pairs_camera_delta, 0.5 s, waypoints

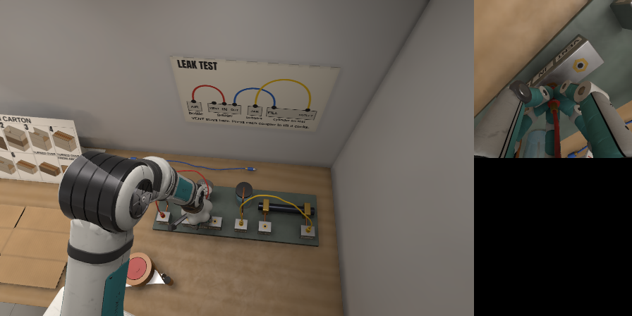R -133 220 1014, 2 46 89, 23 -87 44, 9, tips 0 -12 146, 13 -4 145, 8 10 146, -8 10 146, -11 -4 146. Base. Camera 1069, 0 -53 -85

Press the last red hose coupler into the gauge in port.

position x=-1 y=-3 z=-4 rotation rx=+0.1 ry=+0.0 rz=+0.0 grip=+14 thumb thumb_x=+0 thumb_y=+26 thumb_z=-20 index index_x=-35 index_y=+11 index_z=-32 middle middle_x=-23 middle_y=-31 middle_z=-33 ring ring_x=+23 ring_y=-31 ring_z=-33 little little_x=+36 little_y=+12 little_z=-33
